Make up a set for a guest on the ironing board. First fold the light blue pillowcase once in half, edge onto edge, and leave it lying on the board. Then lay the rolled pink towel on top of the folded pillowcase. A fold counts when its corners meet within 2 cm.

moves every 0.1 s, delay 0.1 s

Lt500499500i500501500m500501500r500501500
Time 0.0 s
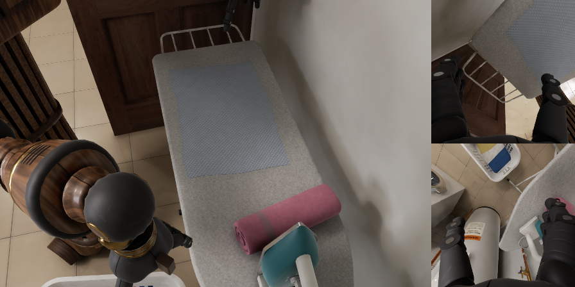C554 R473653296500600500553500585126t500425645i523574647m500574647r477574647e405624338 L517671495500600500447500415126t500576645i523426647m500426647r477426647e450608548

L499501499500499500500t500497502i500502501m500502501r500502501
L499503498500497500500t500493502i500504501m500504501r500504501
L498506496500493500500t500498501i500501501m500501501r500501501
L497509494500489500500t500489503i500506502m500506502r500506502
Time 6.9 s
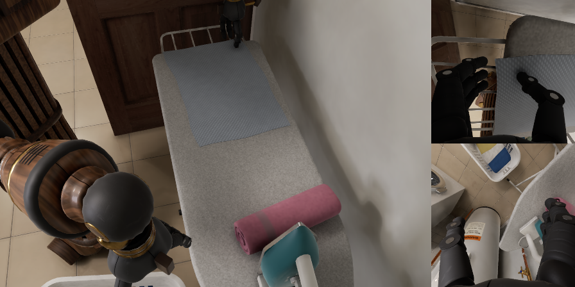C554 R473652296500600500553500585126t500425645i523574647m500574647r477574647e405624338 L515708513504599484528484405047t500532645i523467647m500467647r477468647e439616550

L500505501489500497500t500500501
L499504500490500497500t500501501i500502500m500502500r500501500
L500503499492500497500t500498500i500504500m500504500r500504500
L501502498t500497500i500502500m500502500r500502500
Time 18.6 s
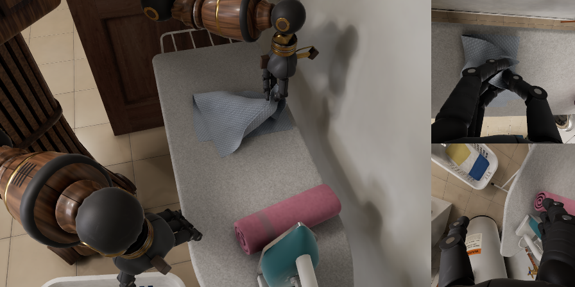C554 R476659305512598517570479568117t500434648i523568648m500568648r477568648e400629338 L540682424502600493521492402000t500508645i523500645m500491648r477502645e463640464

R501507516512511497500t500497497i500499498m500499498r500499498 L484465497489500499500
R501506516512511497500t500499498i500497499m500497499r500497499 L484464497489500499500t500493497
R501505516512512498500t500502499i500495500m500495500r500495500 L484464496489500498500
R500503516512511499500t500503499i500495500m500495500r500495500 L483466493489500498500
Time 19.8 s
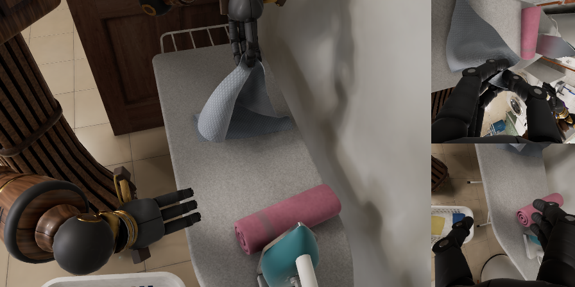C554 R476663327533575557590456505097t500440645i523555646m500555646r477555646e388642340 L517640410511586450518449416000t500507645i523500645m500491648r477502645e459646478

R496496515515509503500t500504500i500495500m500495500r500495500 L481473484491500499500
R495495514515508503500t500504500 L481472483491500499500
R494494514515508504500t500504500i500495500m500495500r500495500 L481472483491501498500
R494494514516507505500t500504500 L481473483491501498500
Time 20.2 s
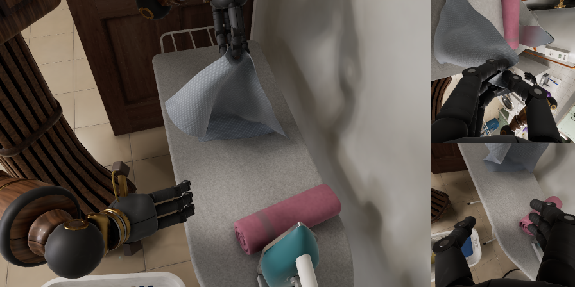C554 R474661334538563568591462484089t500444645i523550646m500550646r477550646e383645340 L509628402513578439516437424000t500507645i523500646m500491648r477502645e458647475

R493493513516507505500t500504500i500496500m500496500r500496500 L481473483491500499500
R493492512516507506500t500504500 L481474484492500499500
R492492513516506506500t500505500i500495500m500495500r500495500 L482475485492500498500
R492490512516505506500t500505500 L485478487493500498500
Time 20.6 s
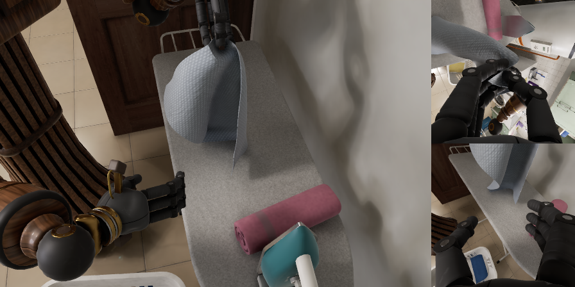C554 R471657340541549577591476466081t500448645i523546646m500546646r477546646e379649341 L500616395515569429514428432000t500507645i523500646m500491648r477502646e456647468

R491490512516505507500t500505500i500495500m500495500r500495500 L487481489494500499500
R491490511517504507500t500504500 L490486492495500500500
R491490510516503507500t500504500 L493491495497501500500
R494493505510502504500t500504500 L497495497
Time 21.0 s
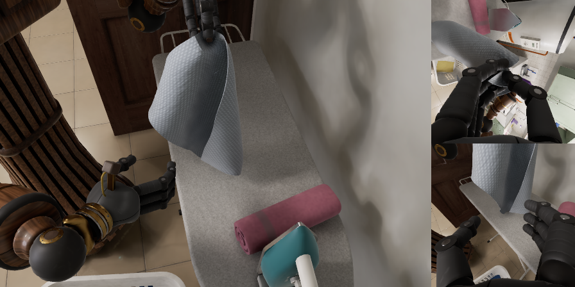C554 R467652345543531585590498456071t500453645i523542646m500542646r477542646e373652343 L495608390516563424513422439000t500507645i523500646m500491648r477502646e454647460

R498498502t500504500 L499498499
Rt500501500i500499500m500499500r500499500
Rt500506499i500496500m500496500r500496500
Rt500502500i500499500m500499500r500499500
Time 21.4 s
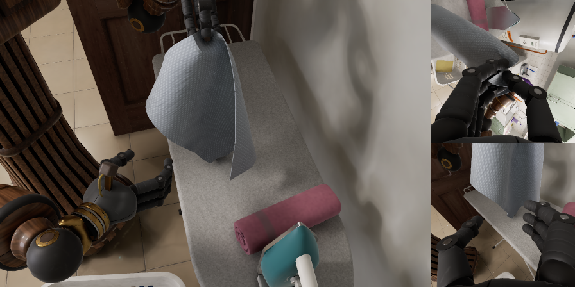C554 R467651346543529585589500455068t500456645i523541646m500541646r477541646e372653343 L495608390515563424513422439000t500507645i523500646m500491648r477502646e454647460

Rt500508499i500496500m500496500r500496500
Rt500499500i500502500m500502500r500502500
hold
hold
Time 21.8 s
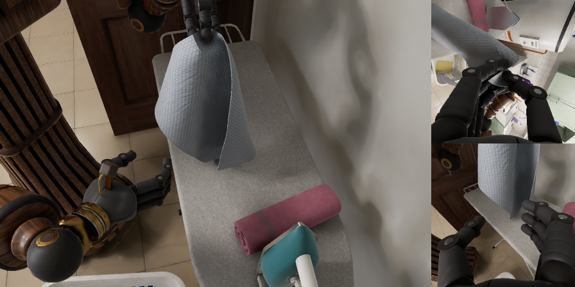C554 R467651346543529585589500455063t500459645i523540646m500540646r477540646e372653343 L495608390515563424513422439000t500507645i523500646m500491648r477502646e455647460

hold
hold
hold
hold
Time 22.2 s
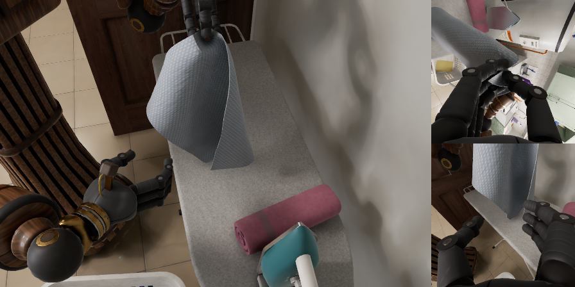C554 R467651346543529585589500455066t500458645i523541646m500541646r477541646e372653343 L495608390515563424513422439000t500507645i523500646m500491648r477502646e455647460

hold
hold
hold
hold
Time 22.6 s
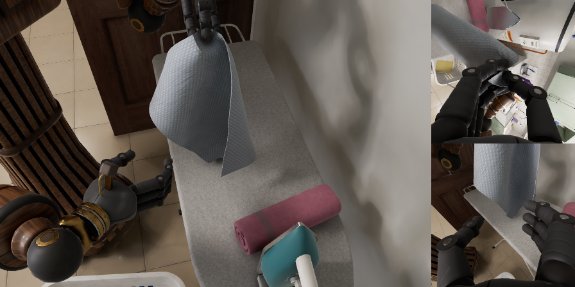C554 R467651346543529585589500455066t500457645i523541646m500541646r477541646e372653343 L495608390515563424513422439000t500507645i523500646m500491648r477502646e455647460

hold
hold
hold
hold
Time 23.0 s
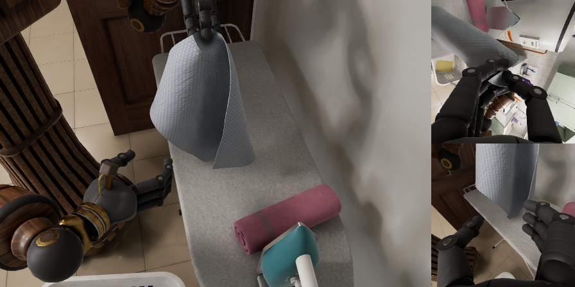C554 R467651346543529585589500455066t500457645i523541646m500541646r477541646e372653343 L495608390515563424513422439000t500507645i523500646m500491648r477502646e455647460

hold
hold
hold
hold
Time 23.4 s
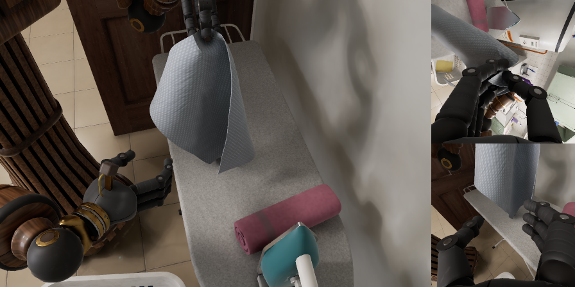C554 R467651346543529585589500455066t500457645i523541646m500541646r477541646e372653343 L495608390515563424513422439000t500507645i523500646m500491648r477502646e455647460

hold
hold
hold
hold
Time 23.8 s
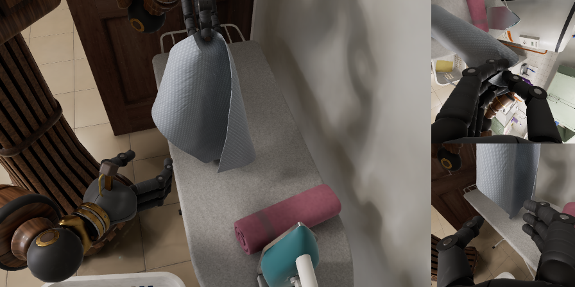C554 R467651346543529585589500455066t500457645i523541646m500541646r477541646e372653343 L495608390515563424513422439000t500507645i523500646m500491648r477502646e455647460

hold
hold
R503503501500501500500t500501500i500499500m500499500r500499500
R506507503500502500500i500499500m500499500r500499500
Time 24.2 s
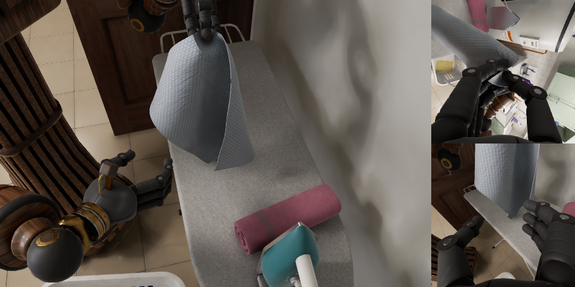C554 R467652346544529585589500455066t500457645i523541646m500541646r477541646e372653343 L495608390515563424513422439000t500507645i523500646m500491648r477502646e455647460

R511513506501503499500t500506500i500497500m500497500r500497500
R516519509502504499500t500503500i500497500m500497500r500497500
R520523511502505499500t500505500i500497500m500497500r500497500
R522525511502506499500t500513498i500492499m500492499r500492499
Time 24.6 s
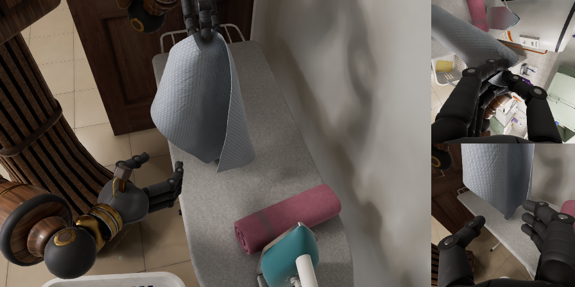C554 R473658349548527584587500450060t500461645i523539646m500539646r477539646e374653346 L495608390515563424513422439000t500507645i523500646m500491648r477502646e455647460

R523526512502507499500t500504500i500495500m500495500r500495500
R523526512501507498500t500507499i500496500m500496500r500496500
R523527512501507498500t500501501i500498501m500498501r500498501
R522526512502506499500t500505500i500498500m500498500r500498500
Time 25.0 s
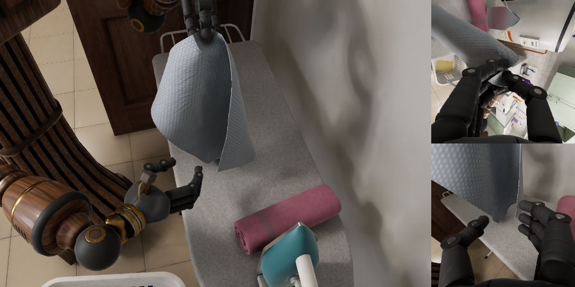C554 R485672354557523579581499441047t500468644i523533646m500533646r477533646e379654354 L495608390515563424513422439000t500507645i523500646m500491648r477502646e455647460

R520524510502506499500t500513497i500493499m500493499r500493499
R518520508501505499500t500500501i500499500m500499500r500499500
R513515506501504500500t500506499i500496500m500496500r500496500
R508509505500503500500t500496502i500499501m500499501r500499501
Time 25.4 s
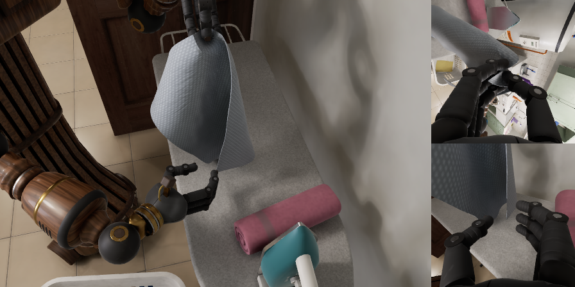C554 R493681358563520575577500436039t500473644i523530646m500530646r477530646e383652356 L495608390515563424513422439000t500507645i523500646m500491648r477502646e454647460

R503504502
hold
hold
Rt500499500
hold
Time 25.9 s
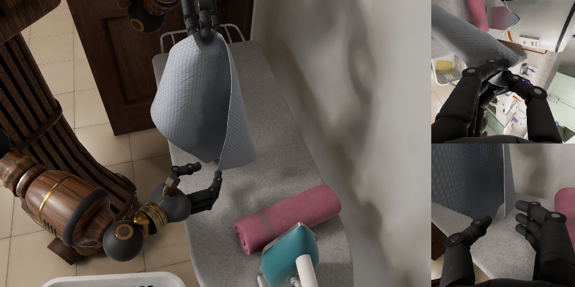C554 R494682358564520574576500435039t500471645i523528647m500528647r477528647e383652357 L495608390515563424513422439000t500507645i523500646m500491648r477502646e455647460

hold
hold
hold
hold
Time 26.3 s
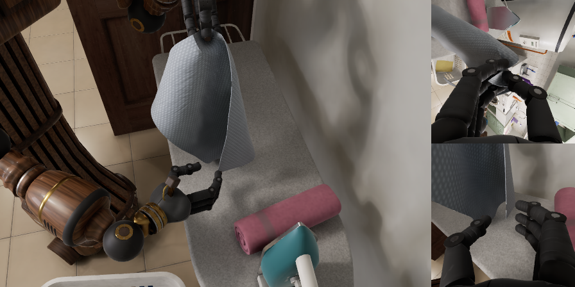C554 R494682358564520574576500435040t500471645i523528647m500528647r477528647e383652357 L495608390515563424513422439000t500507645i523500646m500491648r477502646e455647460

hold
hold
hold
hold
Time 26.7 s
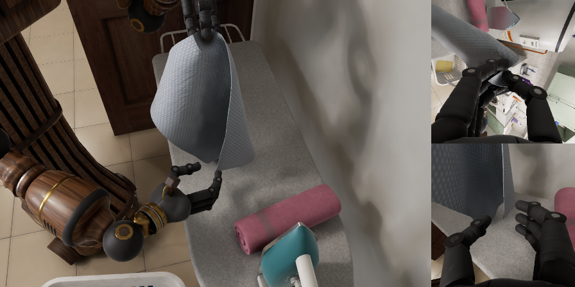C554 R494682358564520574576500435040t500471645i523528647m500528647r477528647e383652357 L495608390515563424513422439000t500507645i523500646m500491648r477502646e455647460

hold
hold
R501501502
R505506508
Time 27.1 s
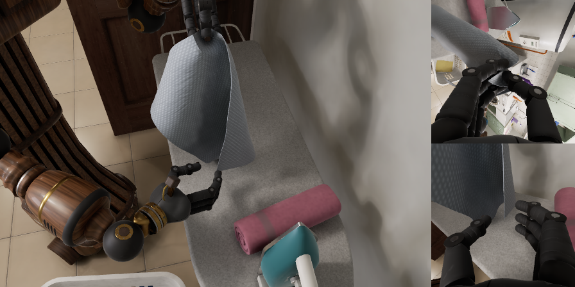C554 R494682359564520574576500435040t500471645i523528647m500528647r477528647e384652357 L495608390515563424513422439000t500507645i523500646m500491648r477502646e455647460

R510512514t500501500i500499500m500499500r500499500
R514511517t500504499i500498499m500498499r500498499
R515507518t500504500i500496500m500496500r500496500
R515503514t500502500i500498500m500498500r500498500
